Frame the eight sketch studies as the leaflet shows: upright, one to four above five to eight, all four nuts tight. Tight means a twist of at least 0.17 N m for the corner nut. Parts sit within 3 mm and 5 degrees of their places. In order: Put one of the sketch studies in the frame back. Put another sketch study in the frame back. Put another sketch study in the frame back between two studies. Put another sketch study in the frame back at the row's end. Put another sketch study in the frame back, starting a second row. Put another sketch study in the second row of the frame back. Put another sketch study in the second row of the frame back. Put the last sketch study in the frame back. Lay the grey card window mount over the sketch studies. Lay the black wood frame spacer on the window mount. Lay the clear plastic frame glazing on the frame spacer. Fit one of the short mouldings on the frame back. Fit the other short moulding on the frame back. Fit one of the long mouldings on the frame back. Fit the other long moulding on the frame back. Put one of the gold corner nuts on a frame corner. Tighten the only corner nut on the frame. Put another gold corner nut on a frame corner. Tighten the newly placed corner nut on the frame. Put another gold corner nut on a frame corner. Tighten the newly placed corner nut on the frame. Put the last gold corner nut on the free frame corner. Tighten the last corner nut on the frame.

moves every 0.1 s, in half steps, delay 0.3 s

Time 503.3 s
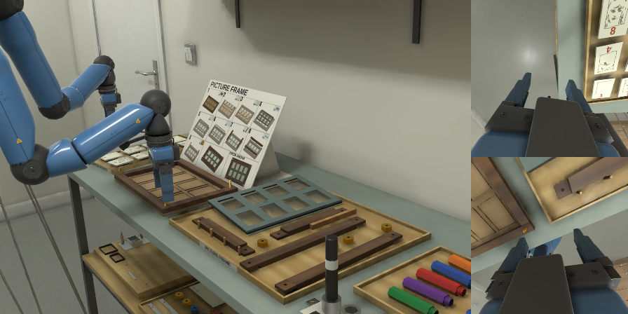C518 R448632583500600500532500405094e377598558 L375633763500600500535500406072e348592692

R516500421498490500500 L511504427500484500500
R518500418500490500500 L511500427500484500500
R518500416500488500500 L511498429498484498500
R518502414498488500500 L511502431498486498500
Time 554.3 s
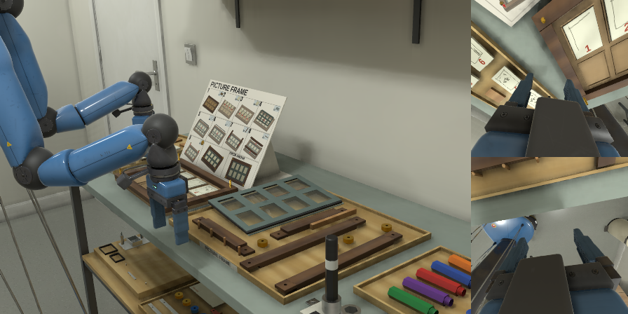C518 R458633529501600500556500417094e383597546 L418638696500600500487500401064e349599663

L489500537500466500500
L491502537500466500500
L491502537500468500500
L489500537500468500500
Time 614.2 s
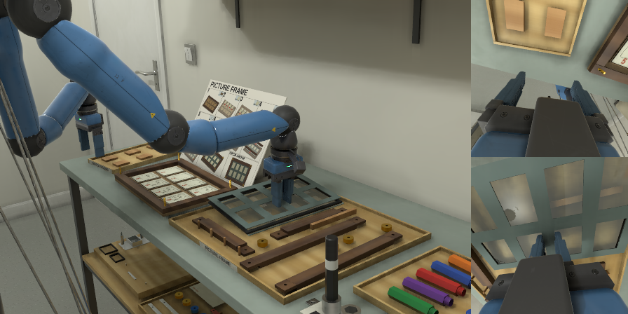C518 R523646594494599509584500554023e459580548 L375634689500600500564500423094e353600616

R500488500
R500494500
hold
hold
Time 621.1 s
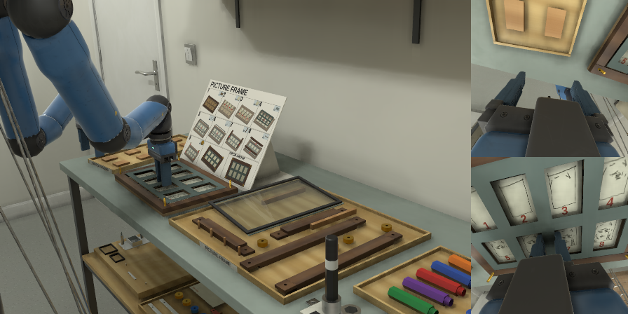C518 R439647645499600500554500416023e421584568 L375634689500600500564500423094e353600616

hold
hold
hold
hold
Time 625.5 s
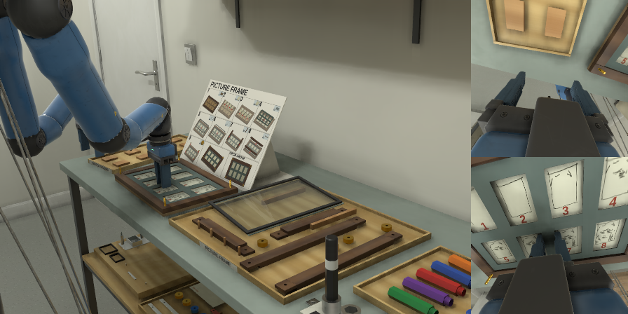C518 R438649645500600500554500416023e421584568 L375634689500600500564500423094e353600616

hold
hold
R500500498500500500514
R498500498500500500507
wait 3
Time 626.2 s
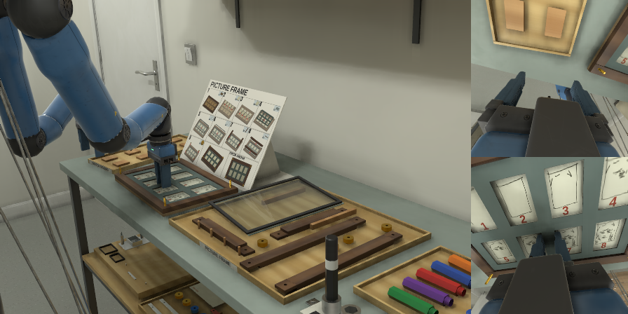C518 R438649645500600500554500416023e421584568 L375634689500600500564500423094e353600616

hold
hold
hold
R502480498
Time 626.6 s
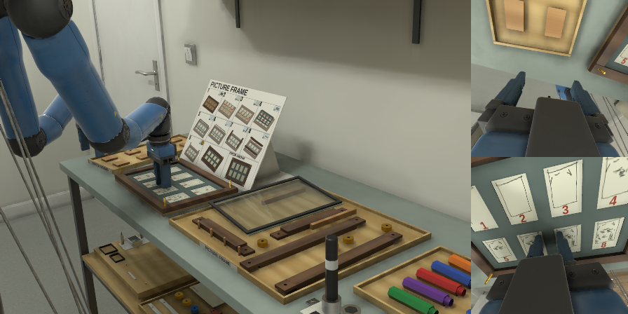C518 R438649645500600500554500416030e421584567 L375634689500600500564500423094e353600616

R504460494500500500492
R513444491
R525440484500500498500
R544462471
R559490458
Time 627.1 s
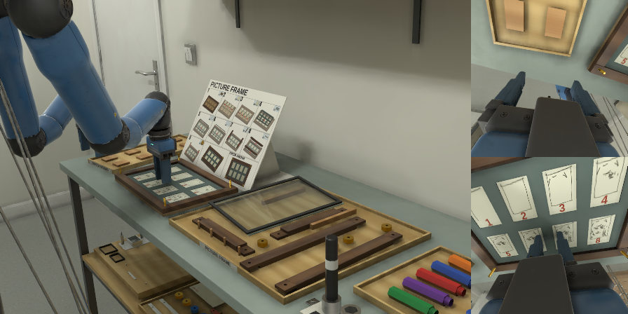C518 R439643644500600500554500416030e421585567 L375634689500600500564500423094e353600616

R565502453
R567500453
R566498449
R566498445
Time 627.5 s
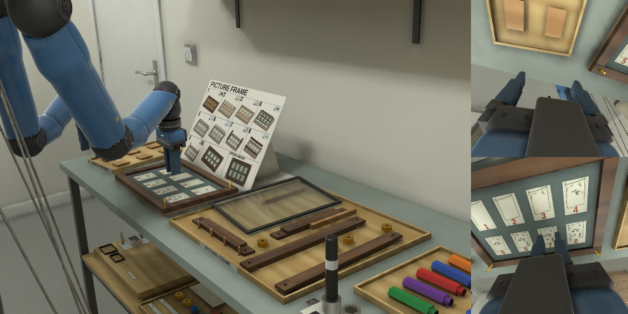C518 R449636637500600500554500416022e424587562 L375634689500600500564500423094e353600616

R566500445
R566502447
R566500447
R566496447
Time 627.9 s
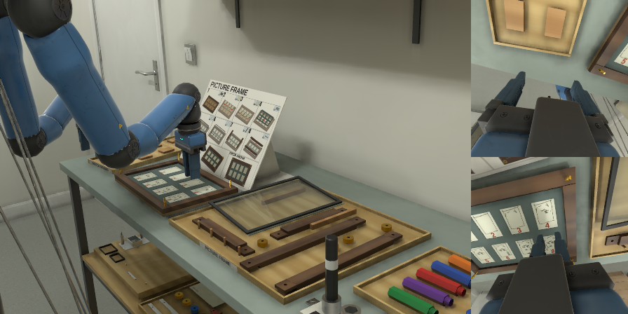C518 R464636625500600500554500416022e428590555 L375634689500600500564500423094e353600616

R568498449
R571500451
R571502453502500500500
R571504457504500502500
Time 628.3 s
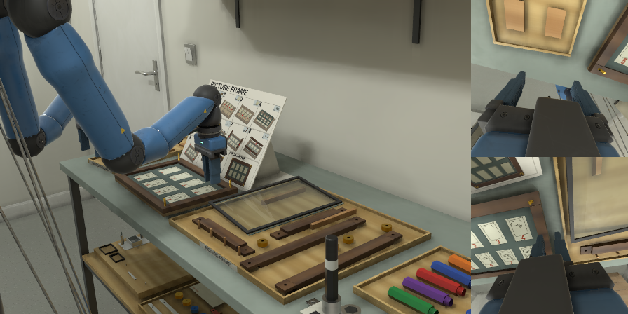C518 R479636613500600500554500416022e432591550 L375634689500600500564500423094e353600616

R571504459
R569502461502500502500
R567502461504500502500
R567502459
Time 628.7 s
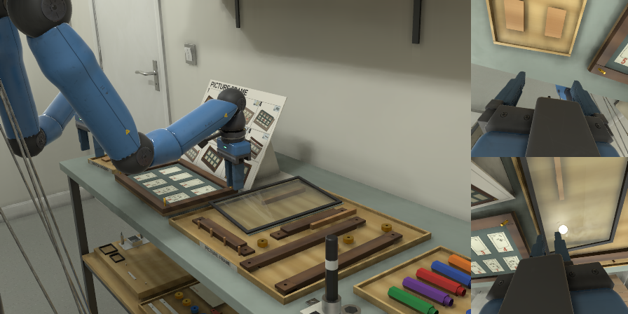C518 R495637603499600502554502416022e438591547 L375634689500600500564500423094e353600616

R567502457502500502500
R567504457504500502500
R569504457504500502500
R569506457
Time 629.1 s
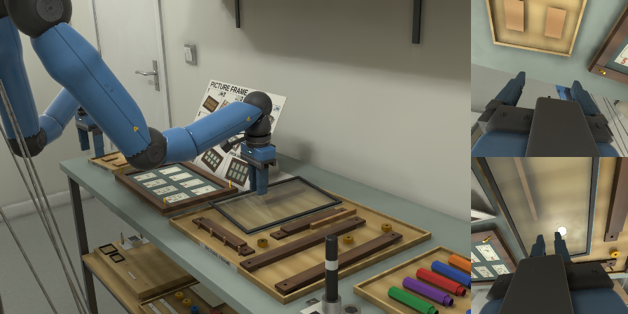C518 R510638593497600504554505416022e446588545 L375634689500600500564500423094e353600616

R565512459502500500500
R556520466504500502500
R535528481
R512532495
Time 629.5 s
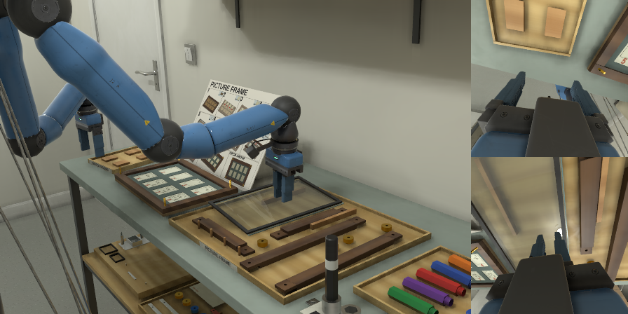C518 R525639584496600507554508416022e456583543 L375634689500600500564500423094e353600616

R500520500
hold
hold
hold
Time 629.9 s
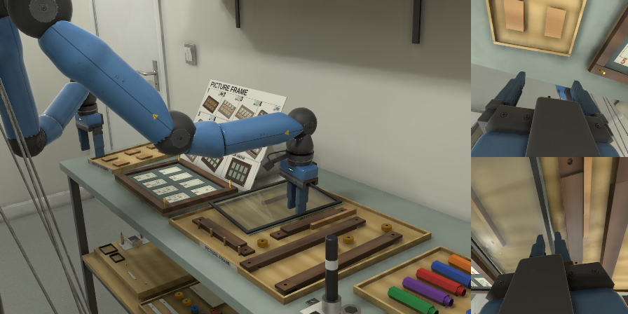C518 R532646580494600508554510416022e462579542 L375634689500600500564500423094e353600616

R500500500500500500496
R500502502
R500504502
R500504500500500500506
R500506500
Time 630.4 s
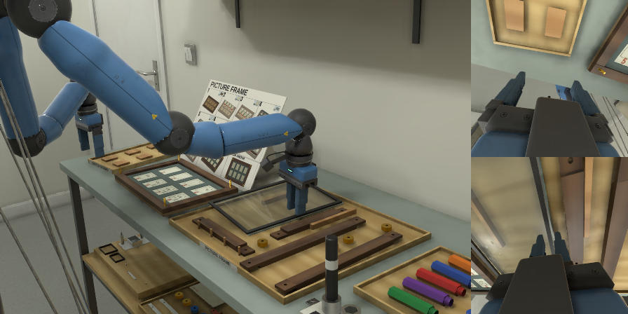C518 R531646580495600508554510416022e462579542 L375634689500600500564500423094e353600616

R500508500
R500508500
R502508502
R502508502
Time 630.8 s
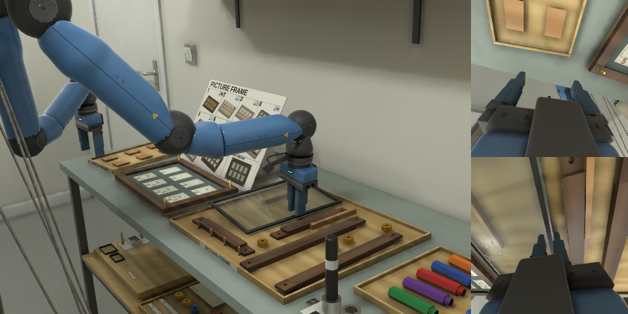C518 R532647580495600508554510416018e463579542 L375634689500600500564500423094e353600616

R500508502
R498508502
R500508500
R500508500
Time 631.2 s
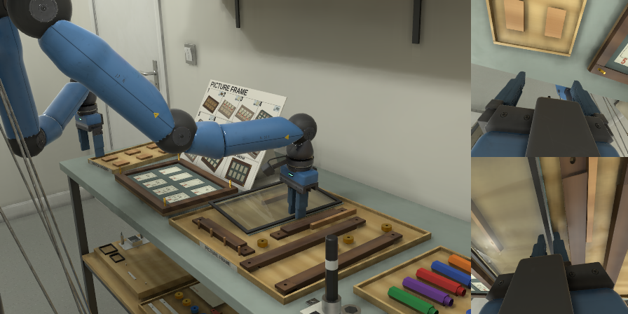C518 R532649581495600508554510416018e463578542 L375634689500600500564500423094e353600616

R500500500
hold
hold
hold
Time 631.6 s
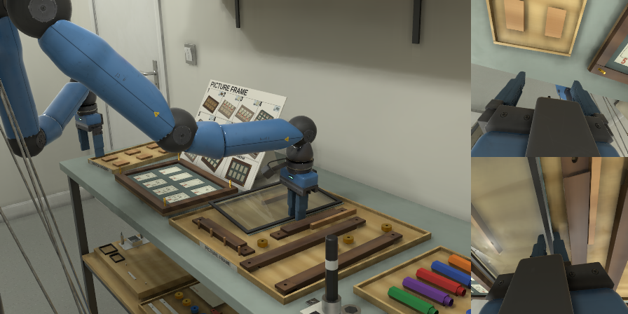C518 R532650581495600508554510416018e464578543 L375634689500600500564500423094e353600616

hold
hold
R500498498
R502498498500500500482
R502498498
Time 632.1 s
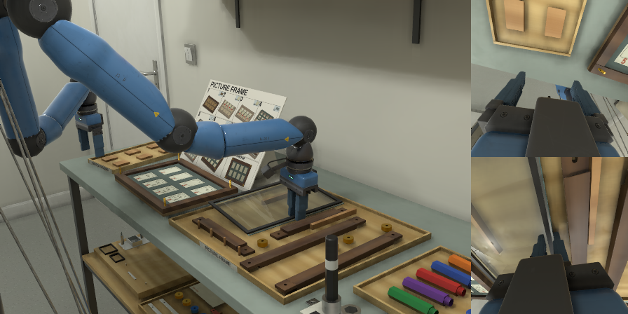C518 R532650581495600508554510416018e463578543 L375634689500600500564500423094e353600616

hold
hold
hold
hold
hold
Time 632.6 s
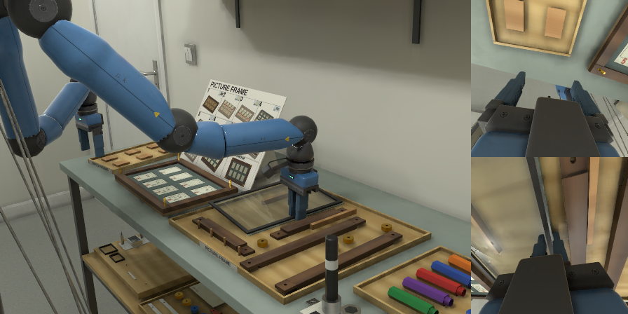C518 R532650581495600508554510416010e464578543 L375634689500600500564500423094e353600616

hold
R500494500
R500486502
R500480500
R498476498
R500474498
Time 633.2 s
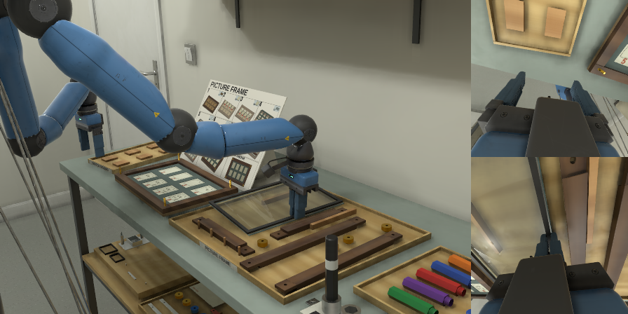C518 R532649581495600508554510416008e463578543 L375634689500600500564500423094e353600616

R500476500
R500482500
R500488500
R500494500
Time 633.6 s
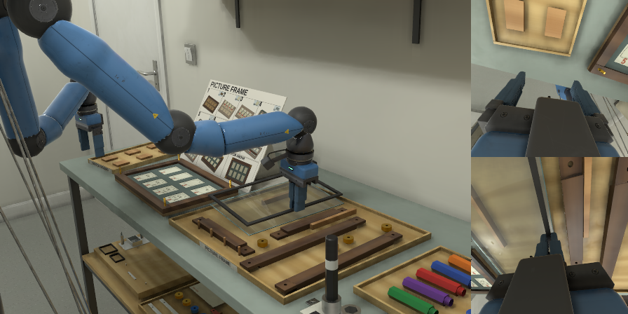C518 R532644581495600508554510416008e463579542 L375634689500600500564500423094e353600616

hold
hold
R487494493498506498500
R473488484494512494500
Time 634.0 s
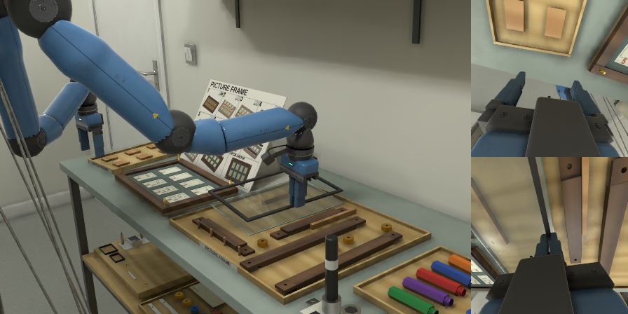C518 R532642581495600508554510416008e463579542 L375634689500600500564500423094e353600616

R460484475489516493500
R454480469488520495500
R450484476492524497500
R451492486496526500500
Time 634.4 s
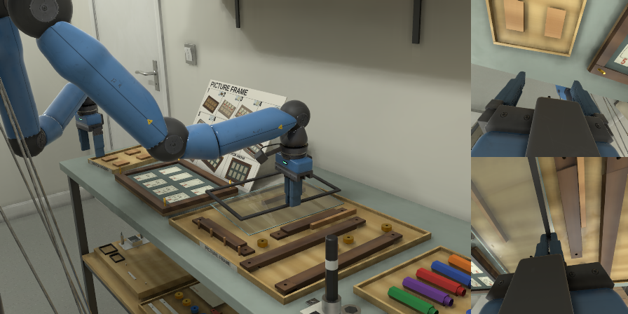C518 R528640578498600505549505413008e459582541 L375634689500600500564500423094e353600616

R451498492498528502500
R449500494500528502500
R447502494500528500500
R445502492500528500500
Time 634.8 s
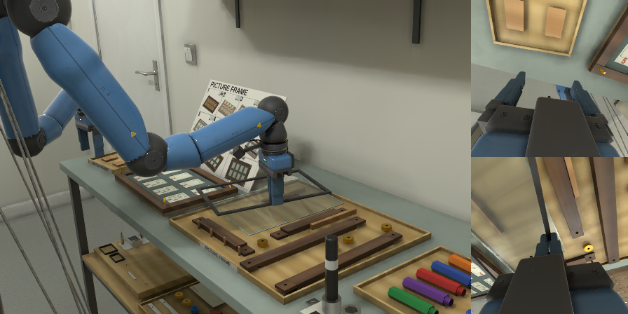C518 R517637574501600500531500405008e448589537 L375634689500600500564500423094e353600616

R443498492500526502500
R444496496500526502500
R446496498500528500500
R448498496500528500500
